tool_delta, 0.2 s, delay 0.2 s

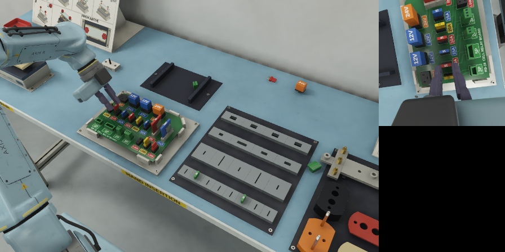R -238 648 687, 49 81 -32, -54 0 -84, 18. Camera 703, -3 74 67, 100 5 0

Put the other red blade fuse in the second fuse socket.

R497500505500500500482
